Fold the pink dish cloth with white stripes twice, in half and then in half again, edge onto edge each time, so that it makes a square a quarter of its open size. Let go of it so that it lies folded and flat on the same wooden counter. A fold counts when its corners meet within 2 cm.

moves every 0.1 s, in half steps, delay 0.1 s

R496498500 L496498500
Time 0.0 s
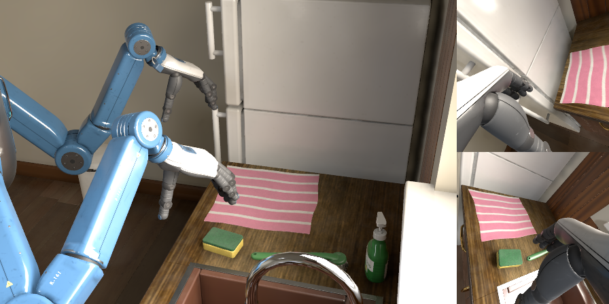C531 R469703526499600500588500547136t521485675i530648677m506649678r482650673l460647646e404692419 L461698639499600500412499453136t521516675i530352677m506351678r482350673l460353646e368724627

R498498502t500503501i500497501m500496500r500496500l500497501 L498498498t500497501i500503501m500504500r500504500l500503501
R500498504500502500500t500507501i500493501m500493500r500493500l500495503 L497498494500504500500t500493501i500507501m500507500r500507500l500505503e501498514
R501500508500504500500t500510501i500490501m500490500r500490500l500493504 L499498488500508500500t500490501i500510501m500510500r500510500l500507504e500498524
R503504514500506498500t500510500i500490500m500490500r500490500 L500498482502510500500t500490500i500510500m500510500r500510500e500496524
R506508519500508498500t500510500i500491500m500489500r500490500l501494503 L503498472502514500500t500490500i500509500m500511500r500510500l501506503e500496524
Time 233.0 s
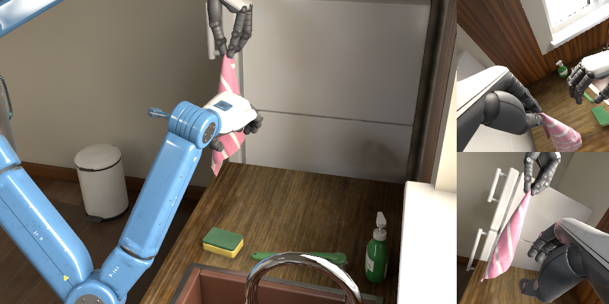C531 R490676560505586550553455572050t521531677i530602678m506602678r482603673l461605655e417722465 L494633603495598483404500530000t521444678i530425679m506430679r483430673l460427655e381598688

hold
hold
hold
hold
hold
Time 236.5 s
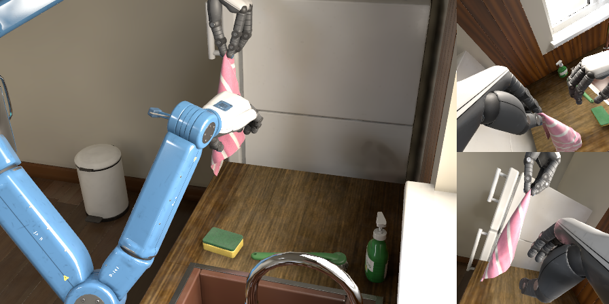C531 R490676560505586550553455572050t521531677i530602678m506602678r482603673l461605655e417722465 L494633603495598483404500530000t521444678i530425679m506430679r483430673l460427655e381598688

hold
hold
R496498502
R494498503502502502500 L496498500500496500500
R494498505504504504500 L496498500500492500500
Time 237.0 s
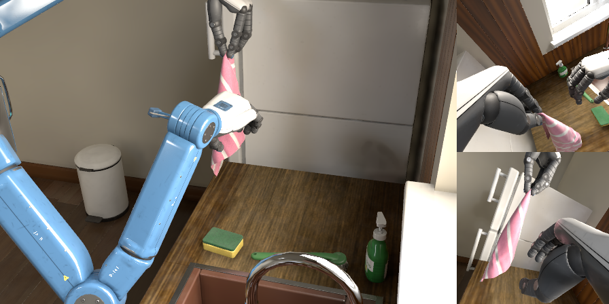C531 R490676560505586550554455571050t521531677i530602678m506602678r482603673l461605655e417722465 L494634603495598483404500528000t521444678i530425679m506430679r483430673l460427655e381598688

R494500505506504503500 L496498500500490498500
R495500507509506505500 L498498502502486498500
R493502509509508507500 L498498504500482500500
R493504511511510509500 L498496502500478500500
R493506513513512509500e477530530 L498496502500474500500
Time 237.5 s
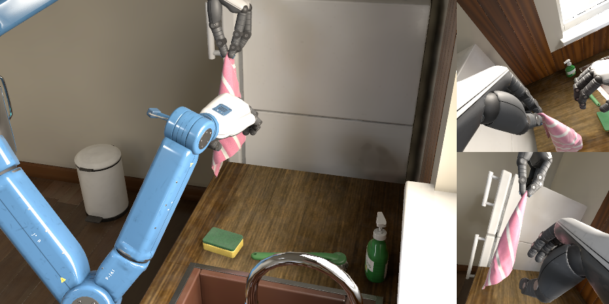C531 R489677562503582557562453563050t521531677i530602678m506602678r482603673l461605655e413726468 L495634604497598482401500514000t521444678i530425679m506430679r483430673l460427655e380594688

R491508515515514511500 L500496500502470500500e498472482
R489508515517516512500 L500498500502468498500
R489508515520516514500 L500496500502466498500
R489512515520516514500 L498498502502464500500
R492512517518516514500 L500498502502464500500e507470467
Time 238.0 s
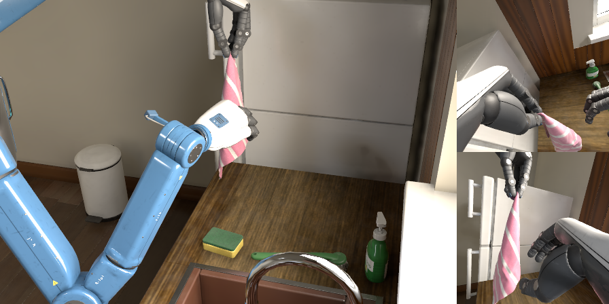C531 R487679567503572570575453545050t521531677i530602678m506602678r482603673l461605655e402736477 L496633604503598482402500483000t521444678i530425679m506430679r483430673l460427655e379586683

R491512515518516514500 L500498500502464500500
R489512515520516514500 L500496500502464500500
R489514515519516512500 L500498500502464500500
R489514515517516512500 L498498500502464500500
R489516515518516514500 L498498500502464500500e515480454
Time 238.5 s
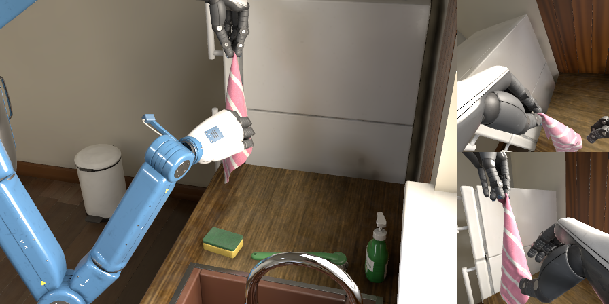C531 R486682571506559581587458525050t521531677i530602678m506602678r482603673l461605655e389744489 L497634604509598484413500450000t521444678i530425679m506430679r483430673l460427655e380579675

R489516515517516512500e453520531 L500496500502464500500
R489516515515516513500e456514504 L500496500502464502500
R491516513515516513500e459508492 L500496500502464502500
R491518513517514512500e457508492 L500498498502462500500
R489520515517514512500e455508496 L500500500502462500500
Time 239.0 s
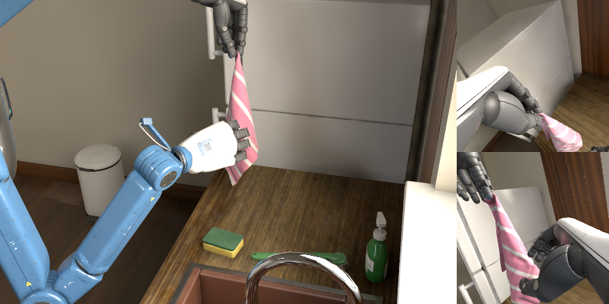C531 R484687575511546588594467506050t521531677i530602678m506602678r482603673l461605655e375748491 L499633603514598488435500424000t521444678i530425679m506430679r483430673l460427655e384574663

R489520515517516512500e456508500 L500498500502462500500e531514449
R489520515517516512500e456508504 L500494500502462502500e540538458
R489522515517514512500e456508506 L500498498502462502500e544550459
R489520513517514512500e457506510 L500500500502462502500
R489522513517516512500e457506514 L500500498502464502500
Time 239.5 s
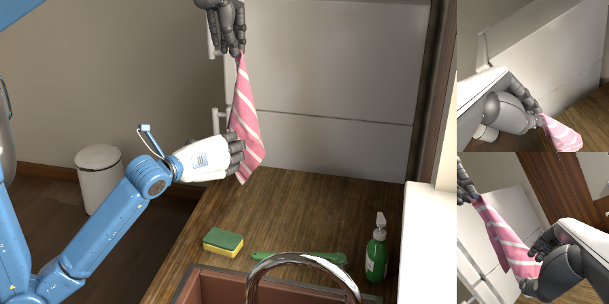C531 R483692579519533592597479488050t521531677i530602678m506602678r482603673l461605655e362750492 L500633604517598494467500406000t521444678i530425679m506430679r483430673l460427655e392580652

R489522513517516512500e459506516 L498498498502464500500
R489520513515514511500e464504518 L498498498500464500500
R491520511513512511500e467502515 L498498500500468500500
R493518511513510511500e473500511 L500498500500472500500
R493516509511510509500e477502512 L500498500502476500500
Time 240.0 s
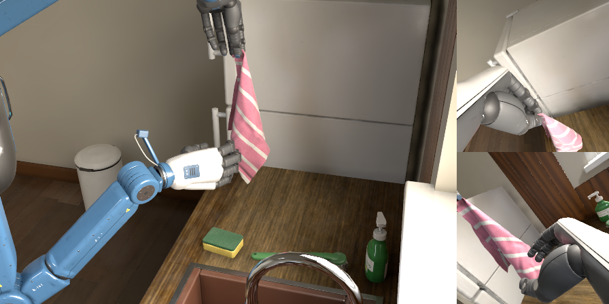C531 R482698582528522594596493473050t521531677i530602678m506602678r482603673l461605655e351751495 L500633604518598499498499400000t520444678i530425679m506430679r483430673l460427655e396582639

R493514507509508507500e481502514 L498498500502480502500
R493508507507506505500e487502511 L496498500500484500500
R494506505506506503500e494500505 L496498500500486500500
R494504505e501500494 L496498502502492500500
R496502502502502502500e507498489 L496498500502496500500
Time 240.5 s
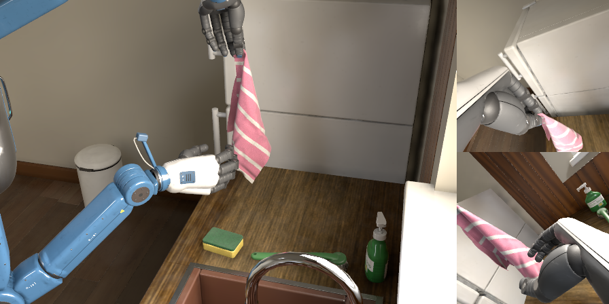C531 R481700583532517593594499467050t521531677i530602678m506602678r482603673l461605655e347751496 L501634604517598502512500401000t520443678i530425679m506430679r483430673l460427655e398584632

hold
hold
R496498502
hold
hold
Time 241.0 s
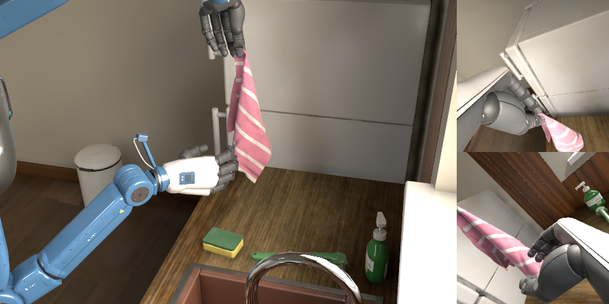C531 R481701583533517593594500467050t521531677i530602678m506602678r482603673l461605655e347751496 L501634604517598503513500401000t520443678i530425679m506430679r483430673l460427655e398584632

hold
R498498500
hold
hold
hold
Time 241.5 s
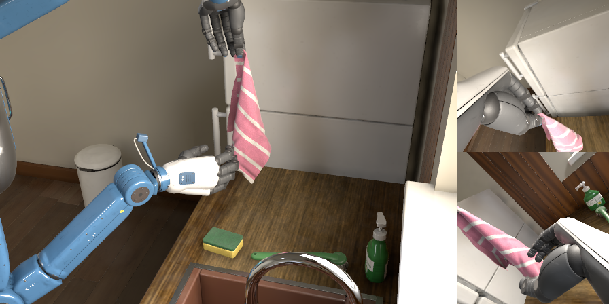C531 R481701583533517593594500467050t521531677i530602678m506602678r482603673l461605655e347751496 L501633604517598503513500401000t520443678i530425679m506430679r483430673l460427655e398584632

R496498500
hold
hold
hold
hold
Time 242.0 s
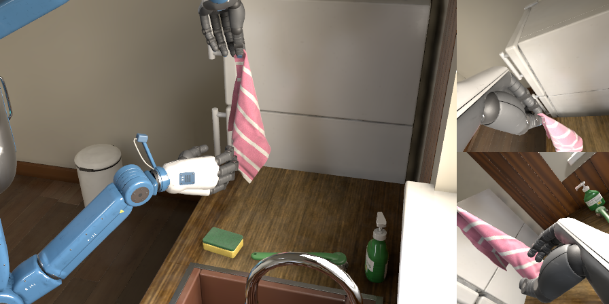C531 R481701583533517593594500467050t521531677i530602678m506602678r482603673l461605655e347751495 L501633604517598503513500401000t520443678i530425679m506430679r483430673l460427655e398584632

hold
hold
hold
hold
hold
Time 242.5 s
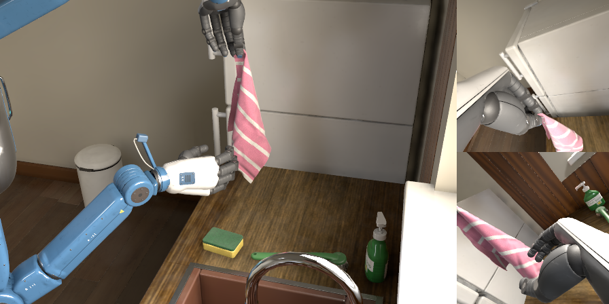C531 R481701583533517593594500467050t521531677i530602678m506602678r482603673l461605655e347751495 L501633604517598503513500401000t520443678i530425679m506430679r483430673l460427655e398584632

hold
hold
hold
hold
hold
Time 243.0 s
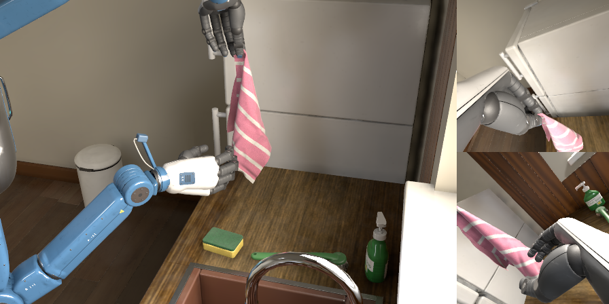C531 R481701583533517593594500467050t521531677i530602678m506602678r482603673l461605655e347751495 L501633604517598503513500401000t520443678i530425679m506430679r483430673l460427655e398584632

hold
hold
hold
hold
hold
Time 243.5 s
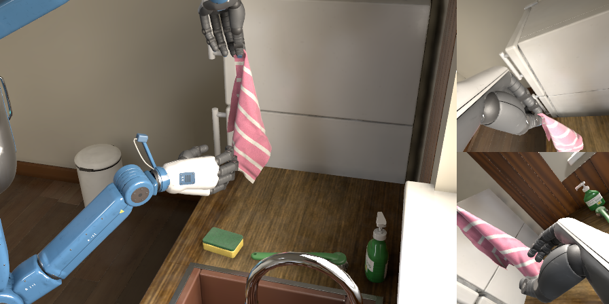C531 R481701583533517593594500467050t521531677i530602678m506602678r482603673l461605655e347751495 L501633604517598503513500401000t520443678i530425679m506430679r483430673l460427655e398584632

hold
hold
hold
hold
hold
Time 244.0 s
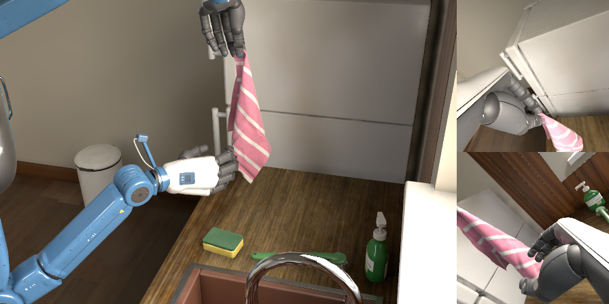C531 R481701583533517593594500467050t521531677i530602678m506602678r482603673l461605655e347751495 L501633604517598503513500401000t520443678i530425679m506430679r483430673l460427655e398584632

hold
hold
hold
hold
hold
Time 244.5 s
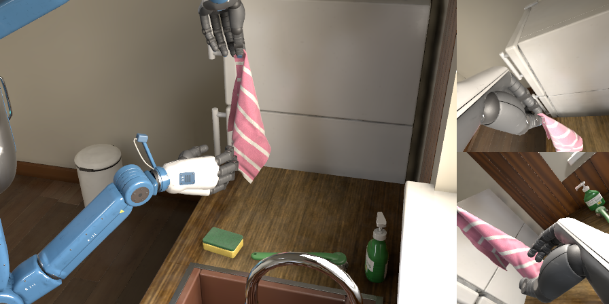C531 R481701583533517593594500467050t521531677i530602678m506602678r482603673l461605655e347751495 L501633604517598503513500401000t520443678i530425679m506430679r483430673l460427655e398584632

hold
hold
hold
hold
hold
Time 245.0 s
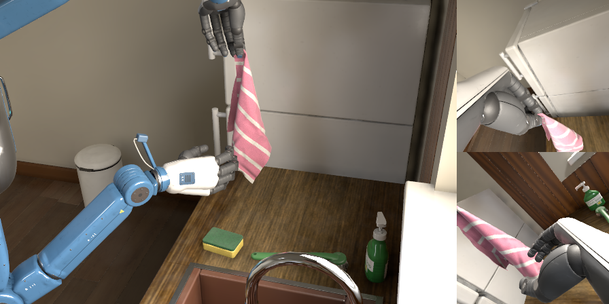C531 R481701583533517593594500467050t521531677i530602678m506602678r482603673l461605655e347751495 L501633604517598503513500401000t520443678i530425679m506430679r483430673l460427655e398584632

hold
hold
hold
hold
hold
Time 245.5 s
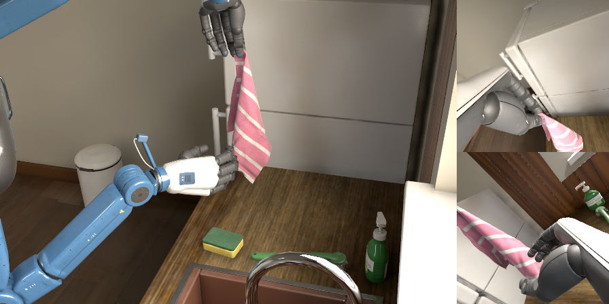C531 R481701583533517593594500467050t521531677i530602678m506602678r482603673l461605655e347751495 L501633604517598503513500401000t520443678i530425679m506430679r483430673l460427655e398584632

hold
hold
hold
hold
hold
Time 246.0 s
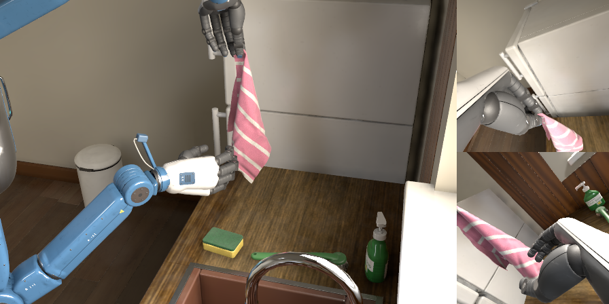C531 R481701583533517593594500467050t521531677i530602678m506602678r482603673l461605655e347751495 L501633604517598503513500401000t520443678i530425679m506430679r483430673l460427655e398584632

hold
hold
hold
hold
hold
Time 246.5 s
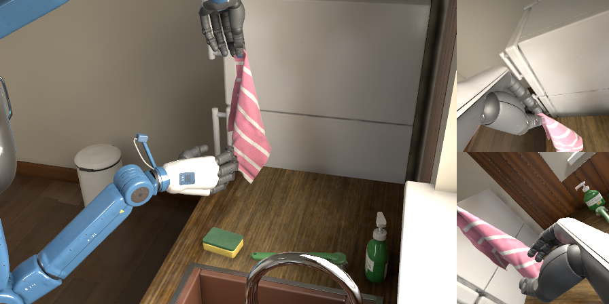C531 R481701583533517593594500467050t521531677i530602678m506602678r482603673l461605655e347751495 L501633604517598503513500401000t520443678i530425679m506430679r483430673l460427655e398584632

hold
hold
hold
hold
hold
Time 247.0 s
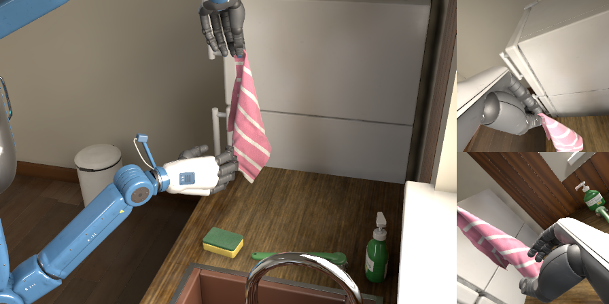C531 R481701583533517593594500467050t521531677i530602678m506602678r482603673l461605655e347751495 L501633604517598503513500401000t520443678i530425679m506430679r483430673l460427655e398584632

hold
hold
hold
hold
hold
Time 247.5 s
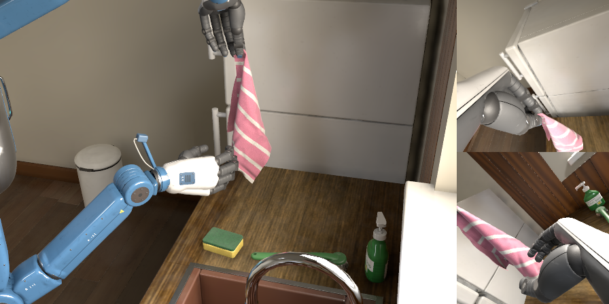C531 R481701583533517593594500467050t521531677i530602678m506602678r482603673l461605655e347751495 L501633604517598503513500401000t520443678i530425679m506430679r483430673l460427655e398584632

hold
hold
hold
hold
hold
